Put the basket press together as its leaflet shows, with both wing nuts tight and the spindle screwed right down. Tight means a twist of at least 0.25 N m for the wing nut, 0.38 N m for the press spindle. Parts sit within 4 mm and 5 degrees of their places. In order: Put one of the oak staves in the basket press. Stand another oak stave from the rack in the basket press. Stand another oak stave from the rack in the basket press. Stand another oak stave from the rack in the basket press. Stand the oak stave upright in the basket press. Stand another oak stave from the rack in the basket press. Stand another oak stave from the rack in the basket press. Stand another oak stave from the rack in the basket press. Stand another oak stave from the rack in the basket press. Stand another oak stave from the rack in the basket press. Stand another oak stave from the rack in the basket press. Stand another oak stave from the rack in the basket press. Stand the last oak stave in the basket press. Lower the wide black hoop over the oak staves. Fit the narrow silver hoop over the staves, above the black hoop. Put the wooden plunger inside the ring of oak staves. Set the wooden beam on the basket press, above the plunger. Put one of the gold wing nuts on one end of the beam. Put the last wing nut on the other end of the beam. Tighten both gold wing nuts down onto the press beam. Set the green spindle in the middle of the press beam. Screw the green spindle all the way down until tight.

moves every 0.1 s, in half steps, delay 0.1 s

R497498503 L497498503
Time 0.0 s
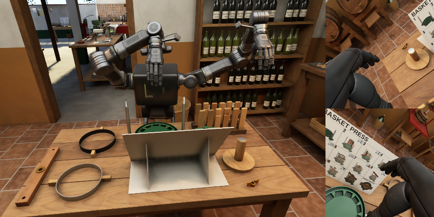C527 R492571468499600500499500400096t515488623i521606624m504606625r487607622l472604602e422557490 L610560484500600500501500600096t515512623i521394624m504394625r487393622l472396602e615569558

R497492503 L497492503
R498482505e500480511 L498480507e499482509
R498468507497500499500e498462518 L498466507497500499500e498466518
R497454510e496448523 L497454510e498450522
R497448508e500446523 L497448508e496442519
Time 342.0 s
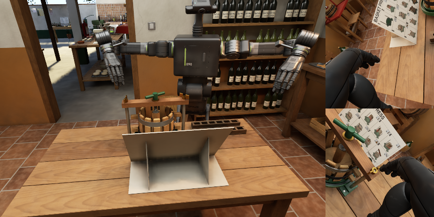C527 R439579493500600500550500414096t515488623i521603625m504606625r487607621l472604602e414555585 L632580460500600500576500565096t515512623i521396625m504394625r487393622l472396602e685552541

hold
hold
hold
hold
hold
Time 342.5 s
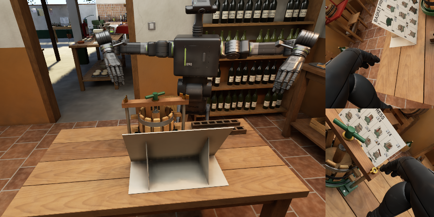C527 R439579493500600500550500414096t515487623i521603625m504606625r487607621l472604602e414555585 L632580460500600500576500565096t515512623i521396625m504394625r487393622l472396602e685552541

hold
hold
hold
hold
hold
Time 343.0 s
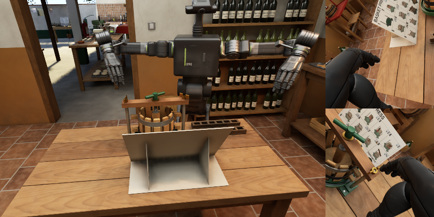C527 R439579493500600500550500414096t515487623i521603625m504606625r487607621l472604602e414555585 L632580460500600500576500565096t515512623i521396625m504394625r487393622l472396602e685552541

done
